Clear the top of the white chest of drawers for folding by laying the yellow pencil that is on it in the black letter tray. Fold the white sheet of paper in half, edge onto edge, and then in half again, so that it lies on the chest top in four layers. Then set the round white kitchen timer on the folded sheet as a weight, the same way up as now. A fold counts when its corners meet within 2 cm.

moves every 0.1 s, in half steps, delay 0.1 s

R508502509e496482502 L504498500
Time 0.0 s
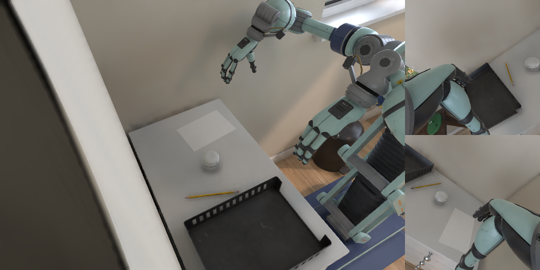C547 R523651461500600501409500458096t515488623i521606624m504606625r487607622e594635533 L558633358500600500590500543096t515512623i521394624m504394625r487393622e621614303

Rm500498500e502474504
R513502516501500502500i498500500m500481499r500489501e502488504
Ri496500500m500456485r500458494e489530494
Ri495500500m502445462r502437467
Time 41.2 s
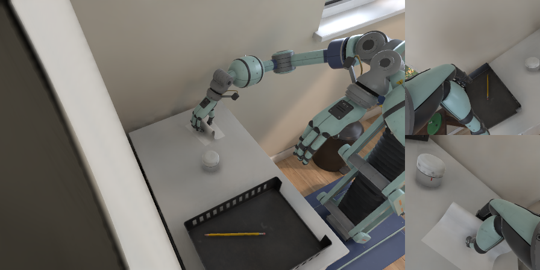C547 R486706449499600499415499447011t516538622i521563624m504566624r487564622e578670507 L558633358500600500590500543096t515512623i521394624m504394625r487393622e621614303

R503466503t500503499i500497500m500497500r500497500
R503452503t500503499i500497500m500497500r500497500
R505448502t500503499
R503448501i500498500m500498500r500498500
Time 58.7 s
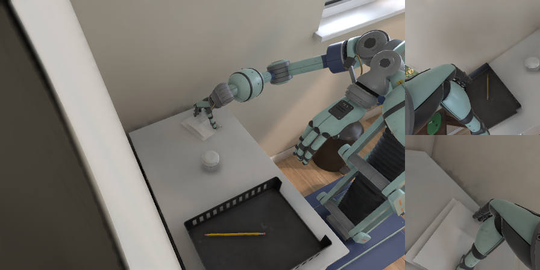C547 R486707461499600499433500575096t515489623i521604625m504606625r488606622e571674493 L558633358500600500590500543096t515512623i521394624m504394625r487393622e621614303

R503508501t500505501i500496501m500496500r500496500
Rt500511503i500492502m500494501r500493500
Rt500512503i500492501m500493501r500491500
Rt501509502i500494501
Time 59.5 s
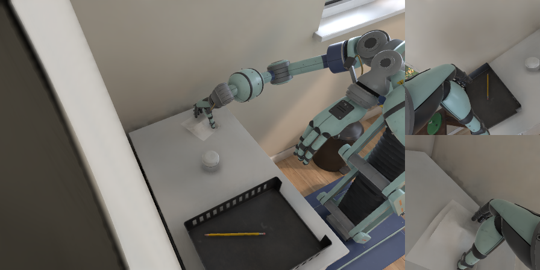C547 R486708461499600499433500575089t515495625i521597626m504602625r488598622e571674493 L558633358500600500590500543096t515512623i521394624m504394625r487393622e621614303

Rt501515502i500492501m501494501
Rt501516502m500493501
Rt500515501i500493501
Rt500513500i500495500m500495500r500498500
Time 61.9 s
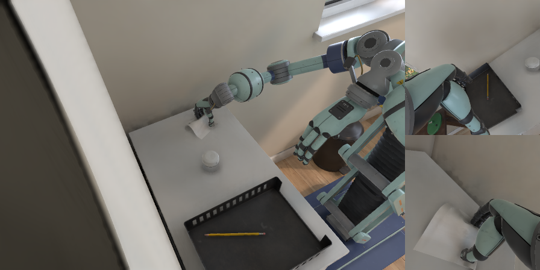C547 R486707461499600499433500575055t515515624i521583625m504585625r488584622e571674493 L558633358500600500590500543096t515512623i521394624m504394625r487393622e621614303

Rt500509499i500493500m500494500r500494500
R505504502t500508499i500493499m500494500r500494500
R504502500t500507499i500493499m500494500r500494500
Rt500507499i500493499m500495500r500495500
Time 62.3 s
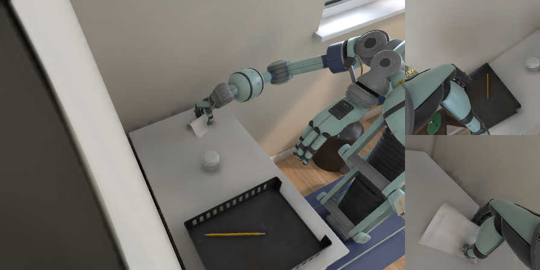C547 R486707461499600499433500575038t515524623i521576625m504577625r488576622e571674493 L558633358500600500590500543096t515512623i521394624m504394625r487393622e621614303

R503500501t500506499i500494500m500495500r500495500
R503498503t500505500m500496500r500496500
R503496503t500505500i500496500m500496500r500496500
R505494502t500505500i500496500m500496500r500496500
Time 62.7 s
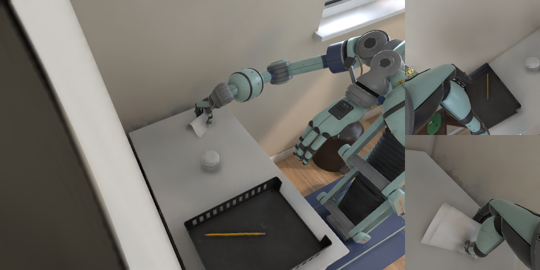C547 R486707461499600499433500575026t515530623i521570625m504572625r488571622e571673493 L558633358500600500590500543096t515512623i521394624m504394625r487393622e621614303

R504494500t500505499i500495499m500496500r500496500
R503494501t500504499i500495499m500496500r500496500
R503494501t500504499m500496499r500496500
R503494501i500497500m500497500
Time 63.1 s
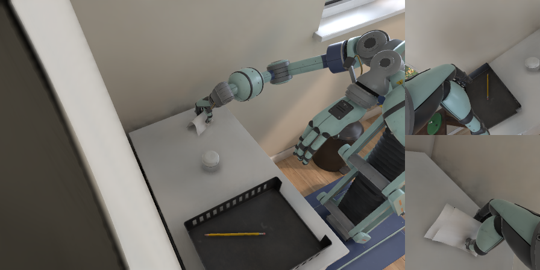C547 R486706461499600499433500575016t515535622i521565624m504567624r488566622e571673493 L558633358500600500590500543096t515512623i521394624m504394625r487393622e621614303

R503494503t500503500m500498500r500498500
R503494503i500497500m500498500r500498500
R503494503t500503500m500498500r500497500
R503494501i500497500m500497500
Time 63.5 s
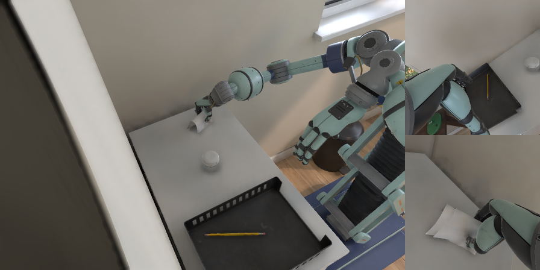C547 R486705461499600499433500574011t516538622i521562624m504564624r488563622e571673493 L558633358500600500590500543096t515512623i521394624m504394625r487393622e621614303

R503494501t500503500i500497500r500497500
R503482503m500498500
R504468500t500503500i500497500m500498500r500497500
R504464494495500498500t500503499m500497500e479482476
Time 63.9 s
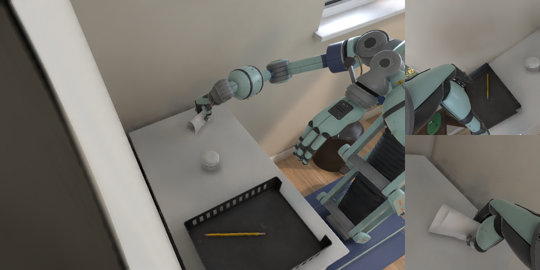C547 R486701461499600499433500575005t516540622i521559624m504561624r488560622e570672493 L558633358500600500590500543096t515512623i521394624m504394625r487393622e621614303

R507472486490502491500t500503499i500497499r500497500
R507484477482504484500t500503499i500497499m500497500
R507496466474504481500r500498500
R507498462472504480500
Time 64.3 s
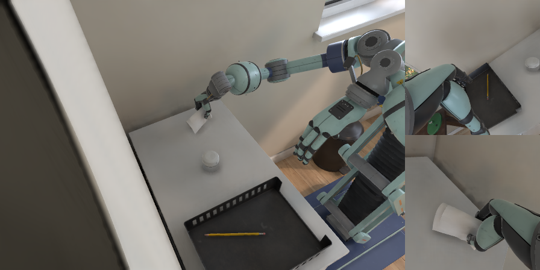C547 R487698455509599486436517575000t516543621i521557624m504558624r488557622e567670489 L558633358500600500590500543096t515512623i521394624m504394625r487393622e621614303

R509500461473504477500
R509500461473504477500t500502500i500498500m500499500r500499499
R509500461473504479500
R509500461473504479500t500503499i500497499r500499500
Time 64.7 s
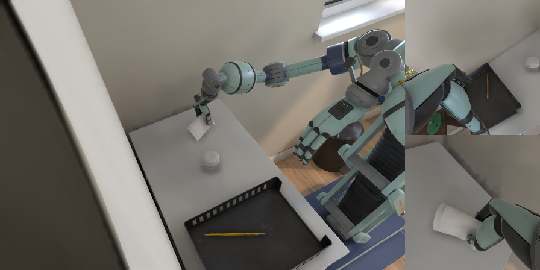C547 R489698445525590465443542570000t516543622i521557624m504557624r488556621e564669482 L558633358500600500590500543096t515512623i521394624m504394625r487393622e621614303

R509502461473504477500t500504499i499496499m500498499r500498500
R510502463471504478500
R512502462472504480500
R512500462474504481500i500496499
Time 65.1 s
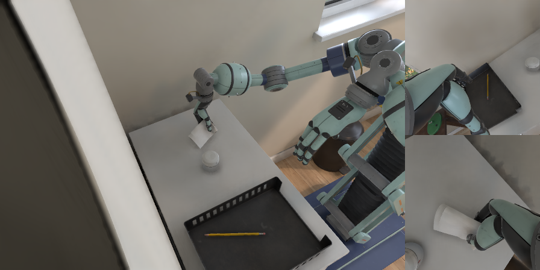C547 R490698436538576446454565560000t515542622i520557624m504557624r488554621e562668474 L558633358500600500590500543096t515512623i521394624m504394625r487393622e621614303

R512500467479504483500m500498500
R508500479487502490500
Rr500499500
Rt501506498
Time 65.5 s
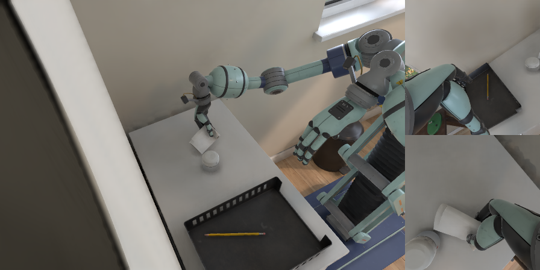C547 R491698431543566438461575554000t516542622i521556625m504556625r488554622e561667471 L558633358500600500590500543096t515512623i521394624m504394625r487393622e621614303

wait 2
Rm500498499r500499500
R502504506t501509497i500493498m500497499
R497514514t501510497
R494522520t501510496
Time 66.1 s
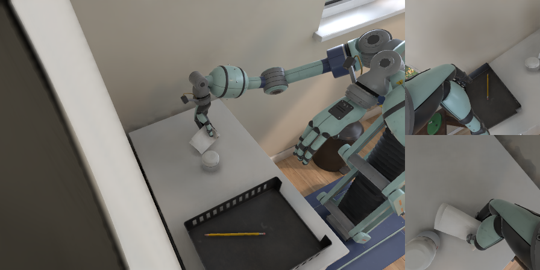C547 R490699432542567439461575554000t516542623i521556625m504555624r488553622e561667471 L558633358500600500590500543096t515512623i521394624m504394625r487393622e621614303

R494524520500500500500r500499500
R495520518t500508497
R495516518t500506498i499494498
R493514518i499495498
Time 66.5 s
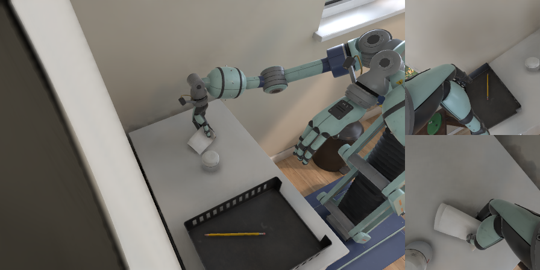C547 R488704436543566439461575554000t516542623i521556625m504555625r488552622e560665471 L558633358500600500590500543096t515512623i521394624m504394625r487393622e621614303

R494512520t500505498
R496506517507500506500t500504499i500496499m500499500
R499500513519502514500t500499500i500499500m500503501r500504500
R502496510526502519500t499494501i501502500m500506501r500508500
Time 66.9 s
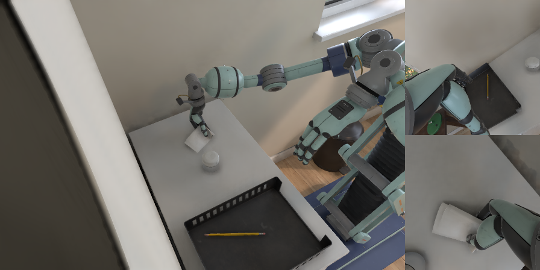C547 R485706440541570441459571557000t516541623i521556625m504553624r488552622e560664471 L558633358500600500590500543096t515512623i521394624m504394625r487393622e621614303

R500494509528502520500t499489501i500507500m500510501r500509500
R500494509528500520500t499493501i500503500m500505501r500505500
R500494509527500521500t500494501i500505501m500507501r500505500
R498496510526500519500i500502500m500502500
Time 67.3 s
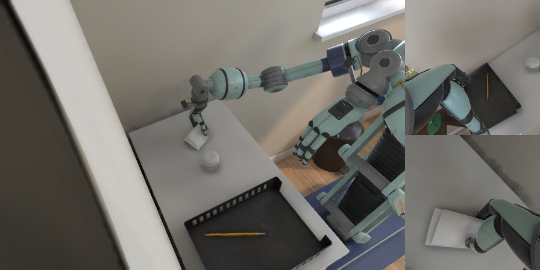C547 R483706442529586458450550570013t515533624i521561625m504561625r488561622e562668474 L558633358500600500590500543096t515512623i521394624m504394625r487393622e621614303

R496496511525500517500t500495500i500505500m500505500r500506500
R495498513523500518500t500498500i500502500m500501500r500502500e494494487
R495498513524502520500t500496500i500504500m500504500r500504500e495494489
R497500512526502519500t500498500i500502500m500501500r500501500
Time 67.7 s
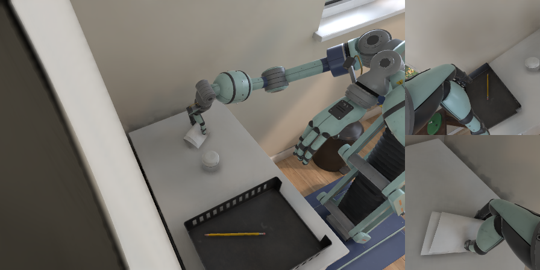C547 R481706445515596476444528578021t515529625i521565625m504565625r488566622e563669476 L558633358500600500590500543096t515512623i521394624m504394625r487393622e621614303

R497500514525500517500t500495500i500505500m500505500r500505500
R496502515523500518500t500498500i500501500m500501500r500502500
R493502514522500516500t501496500i500504500m500504500r500505500
R495502513519500514500t501498500i500501500m500501500r500501500
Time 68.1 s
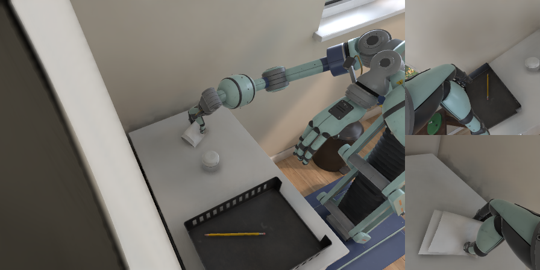C547 R478706449502600495442505582029t514525625i521569625m504569625r488569622e564670477 L558633358500600500590500543096t515512623i521394624m504394625r487393622e621614303

R497500512516500513500t500495500i500505500m500505500r500504500
R500498509512500508500t500492500i500507500m500507500r500507500
R502498504504500505500t500488500i500510500m500510500r500510500
R503492503t500497500i500501500m500501500r500501500
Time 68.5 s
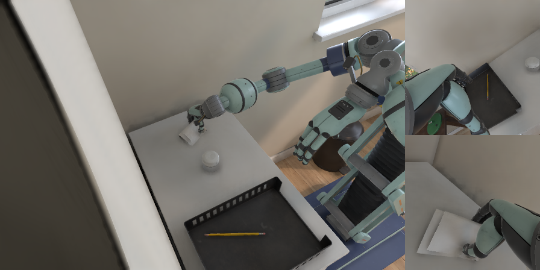C547 R477706451494600506442492581042t515518625i521575625m504575625r488576622e564671477 L558633358500600500590500543096t515512623i521394624m504394625r487393622e621614303

R504476505497500499500t500497500i500501500m500501500r500501500
R503462503496500495500t500499500i500501500m500501500r500501500
R503458501496500495500t500495500i500506500m500506500r500506500
R501454502495494498500t500499500i500502500m500503500r500503500
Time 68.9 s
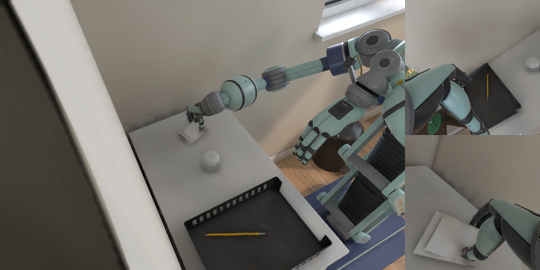C547 R477701451496600504442494581050t515514625i521578626m504578625r488579622e563668478 L558633358500600500590500543096t515512623i521394624m504394625r487393622e621614303

R498446501495488498500t500497500i500504500m500504500r500504500
R496444502496482495500t500499500i500502500r500502500
R496448500496480495500t500495500i500506500m500505500r500505500
R497462499497476497500t500498500i500502500m500502500r500502500
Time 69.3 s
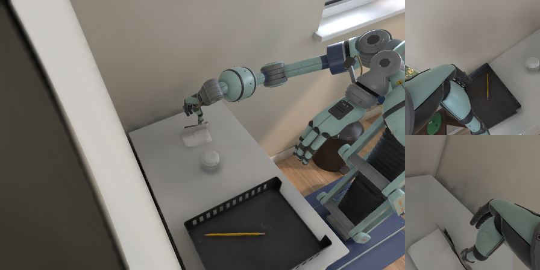C547 R475689451499600500433499574058t515510625i521584626m504584625r488584622e561663480 L558633358500600500590500543096t515512623i521394624m504394625r487393622e621614303

R496478502497470499500t500495500i500504500m500504500r500505500e495484504
R498492505498468501500t500498500i500502500r500502500
R499498503500466500500t500495500i500505500m500505500r500505500
R499500503500464500500t500498500i500502500m500502500r500502500
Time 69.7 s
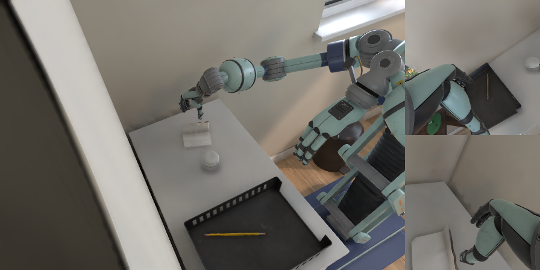C547 R474686451499600499419500558065t515507625i521587626m504587625r488588622e562662486 L558633358500600500590500543096t515512623i521394624m504394625r487393622e621614303

R497498503498466501500r500501500
R496498502498466501500i500501500r500498500
R496498502501466502500t500505500i500498500m500498500
R499500503501466502500t500500499i500499500m500499500r500499500
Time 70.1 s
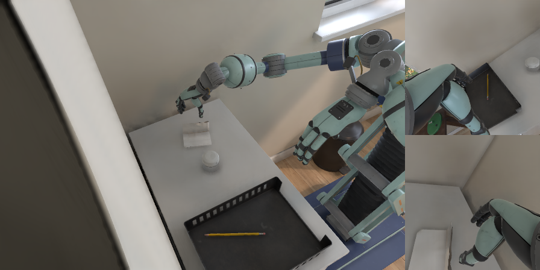C547 R473686451499600499406500534069t515505625i521589626m504589625r488589622e564662491 L558633358500600500590500543096t515512623i521394624m504394625r487393622e621614303

R499500503498464501500t500503500i500496500m500497500r500497500
R499498503498464501500t500503500i500496500m500495500r500496500
R497498503500466500500i500496500r500496500
R496498502500466500500t500504500i500496500m500496500r500496500
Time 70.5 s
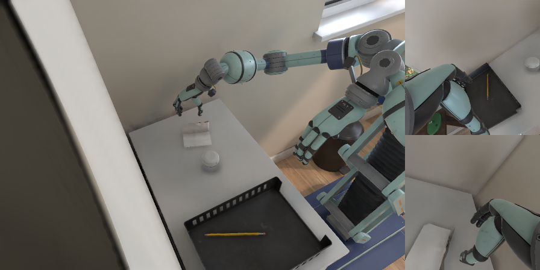C547 R472686451499600499400499508061t515509624i521585626m504585626r488585622e566661495 L558633358500600500590500543096t515512623i521394624m504394625r487393622e621614303

R498498501498466501500t500503500i500498500m500499500
R500498504498466501500t500508500i500496500m500498500r500497500
R500498504500466500500t500501500i500498500m500497500
R499498503501466502500t500503500i500496500m500496500r500496500
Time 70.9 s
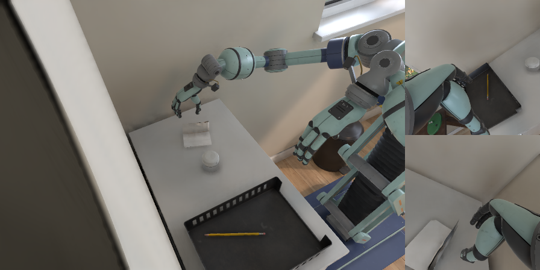C547 R470686452499600499402499481052t515515625i521581626m504582626r488582622e566660497 L558633358500600500590500543096t515512623i521394624m504394625r487393622e621614303

R498498501501466502500t500503500r500497500
R499498503500466500500t500501500i500499500r500499500
R498498501498464501500t500502500i500497500m500497500r500498500
R499500503498464501500t500504499i500496499r500496500
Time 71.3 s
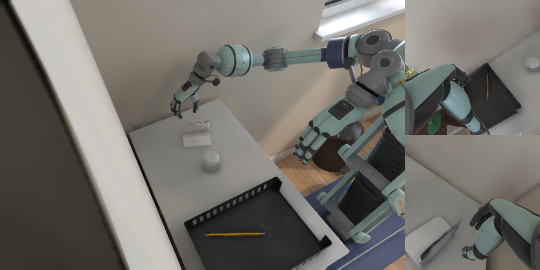C547 R469686452499600499410499456047t515516625i521579626m504579626r488579622e565659496 L558633358500600500590500543096t515512623i521394624m504394625r487393622e621614303

R499498503500466500500t500501500i500498500r500498500
R503498501500474500500t500501500i500499500r500498500
R504498500t500507499i500496499m500497499
Rt500501500i500499500m500498500
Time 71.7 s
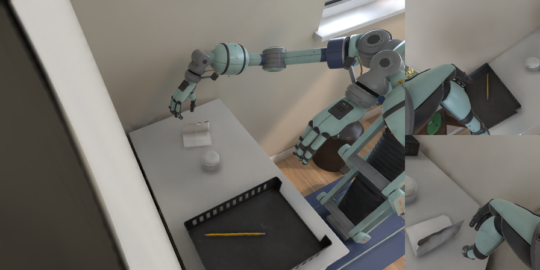C547 R468686452499600499422499437043t515518624i521576625m504576626r488576622e564657493 L558633358500600500590500543096t515512623i521394624m504394625r487393622e621614303

Rt500503500i500498500m500498500
Rt500497500i500501500m500500501
R507502501500508500500t500498500m500501500
R513504499500522500500i500501500e497502493
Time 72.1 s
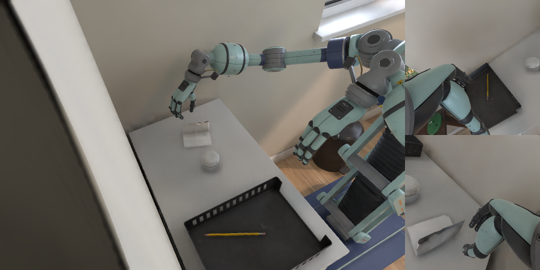C547 R468686452499600499422499438038t515521624i521574625m504574626r488575622e564658494 L558633358500600500590500543096t515512623i521394624m504394625r487393622e621614303

R517506495500532500500
R518506496500534500500
R518506496498534501500
R517506495498536501500
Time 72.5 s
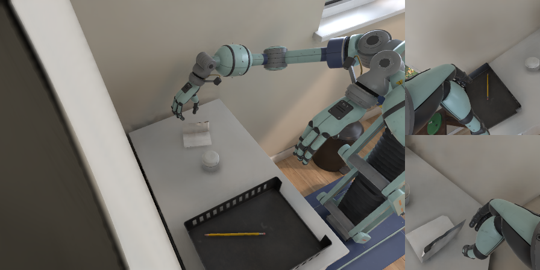C547 R471688450499600499408499460040t515519624i521575625m504575625r488575622e567660498 L558633358500600500590500543096t515512623i521394624m504394625r487393622e621614303

R517506495500536500500m500499500
R517506495500534500500
R517508495499534498500
R517510493499532498500
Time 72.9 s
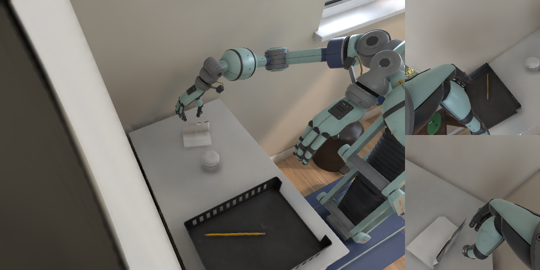C547 R474689449499600499402499483040t515519624i521575625m504574625r488575622e568662499 L558633358500600500590500543096t515512623i521394624m504394625r487393622e621614303

R513514490500524500500
R510520487
R507526486500502500500
R505526487
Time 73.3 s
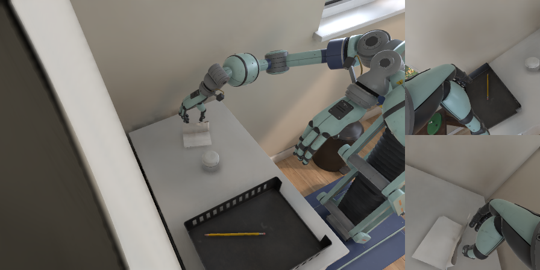C547 R476693446499600499400499497040t515519624i521575625m504574625r488575622e568665497 L558633358500600500590500543096t515512623i521394624m504394625r487393622e621614303

R504524489
R503522492
R504522494
R504522494
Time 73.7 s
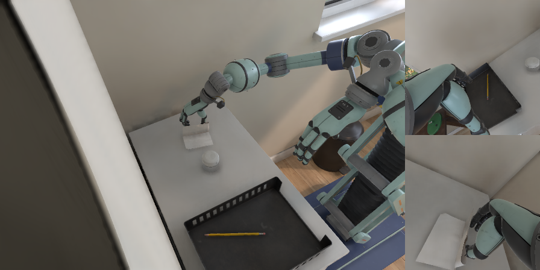C547 R476699444499600499400499497040t515519624i521575625m504574625r488575622e569667495 L558633358500600500590500543096t515512623i521394624m504394625r487393622e621614303

R505520491
R505518491
R504516494
R505518496
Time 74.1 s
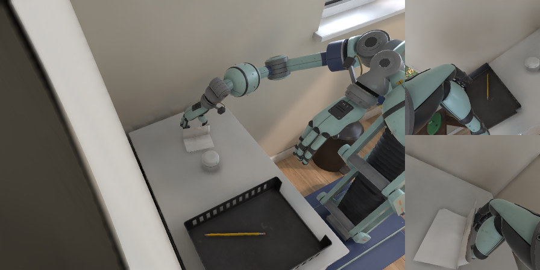C547 R476704442499600499400499497040t515519624i521575625m504574625r488575622e569669494 L558633358500600500590500543096t515512623i521394624m504394625r487393622e621614303

R506518498
R504518500
R503514501
R503508503
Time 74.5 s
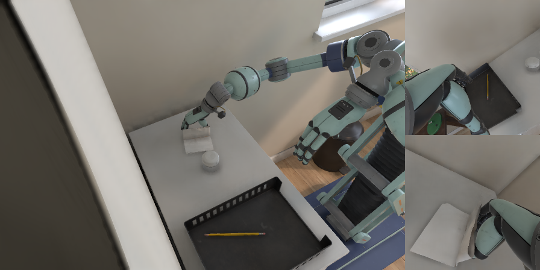C547 R476707441499600499400499497040t515519624i521574625m504574625r488575622e569670493 L558633358500600500590500543096t515512623i521394624m504394625r487393622e621614303

R503502503
R504488505
R504472505m500501500
R504456505
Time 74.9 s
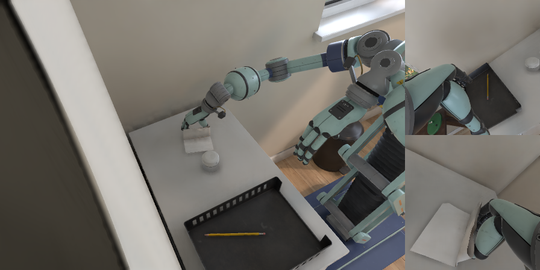C547 R476706441499600499400499497040t515519624i521574625m504574625r488575622e569669494 L558633358500600500590500543096t515512623i521394624m504394625r487393622e621614303

R504448505
R502446506
R500450504
R500456504e480478478
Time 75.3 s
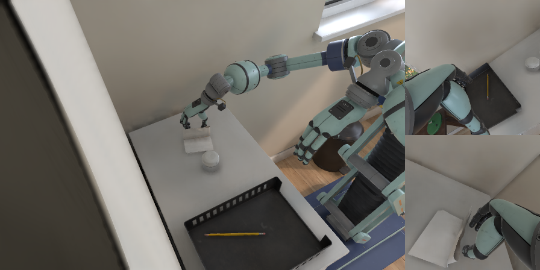C547 R476694442499600499400499497041t515519624i521574625m504575625r488575622e567666494 L558633358500600500590500543096t515512623i521394624m504394625r487393622e621614303

R502468504
hold
hold
hold
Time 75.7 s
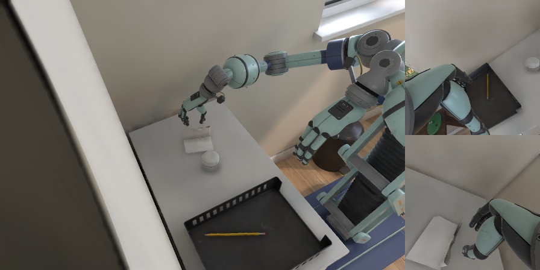C547 R476690442499600499400499497041t515519624i521574625m504575625r488575622e567663495 L558633358500600500590500543096t515512623i521394624m504394625r487393622e621614303

hold
R504500498515500500500
R506502498531500502500
R505504496537500504500
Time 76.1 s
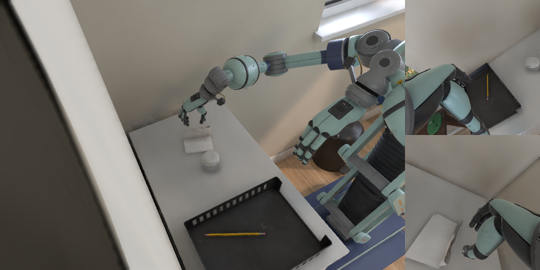C547 R476691442499599511400499497041t515519624i521574625m504575625r488575622e565663492 L558633358500600500590500543096t515512623i521394624m504394625r487393622e621614303

R505504496537498504500
R505504496538498501500
R506506498538500501500
R506506498538500503500
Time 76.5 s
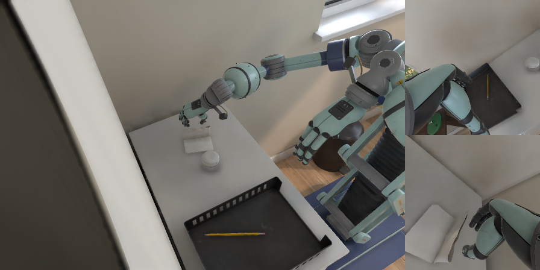C547 R476692442497592538400499496041t515519624i521574625m504575625r488575622e562662485 L558633358500600500590500543096t515512623i521394624m504394625r487393622e621614303

R505508496536498502500
R504508494525498502500
R507510491513500501500
R506512489506500499500
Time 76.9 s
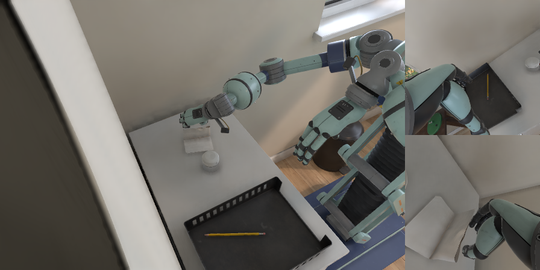C547 R477694441496583556400499495041t515519624i521574625m504575625r488575622e560662479 L558633358500600500590500543096t515512623i521394624m504394625r487393622e621614303

R505514487
R507514486
R508514483498500501500
R508514483496500500500
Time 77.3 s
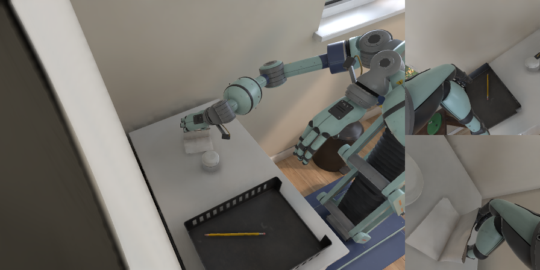C547 R477697438496583556400499494041t515519624i521574625m504575625r488575622e560663476 L558633358500600500590500543096t515512623i521394624m504394625r487393622e621614303

R506514484494500501500
R505512487485500500500
R506512489478500499500
R506512493471500498500
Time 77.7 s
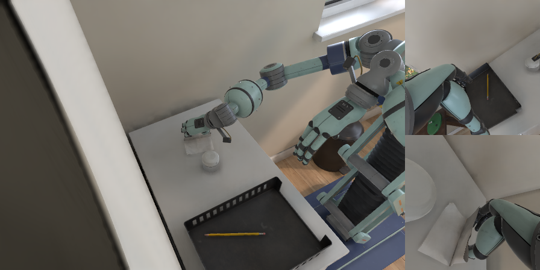C547 R478701434496588548400499494041t515519624i521574625m504575625r488575622e561666476 L558633358500600500590500543096t515512623i521394624m504394625r487393622e621614303

R507512495466500497500
R506512498464500498500
R504512498464500498500e510508513
R503512503467500499500
